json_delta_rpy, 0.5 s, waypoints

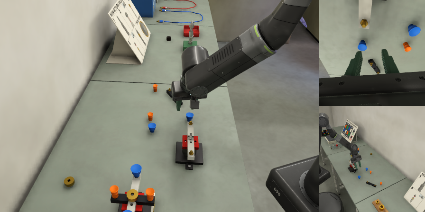R 343 -397 963, -7 -34 -94, 98 -19 -1, 40. Base. Camera 656 263 1522, -25 -75 -61, -95 31 0

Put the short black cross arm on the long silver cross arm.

{"arm": {"position": {"x": -39.5, "y": -160.9, "z": -38.7}, "rotation": {"roll": -0.8, "pitch": -0.1, "yaw": 16.7}}, "base": {"forward": 0.0, "left": 0.1, "turn_left": 0.0}}
